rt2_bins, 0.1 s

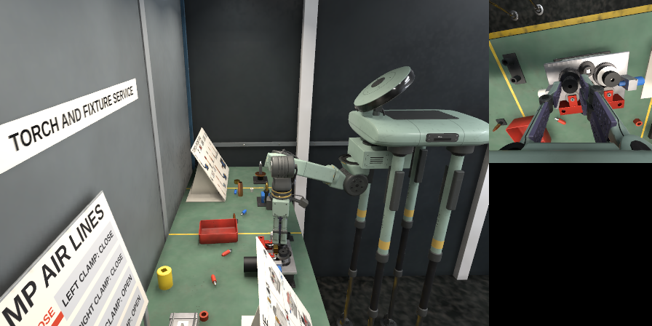R 595 415 122, 0 0 -100, 15 99 0, 32. Base. Camera 712 1342 730, 0 -94 -35, -100 0 -1

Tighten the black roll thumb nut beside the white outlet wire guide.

0 128 128 128 128 128 170 187 128 128 128
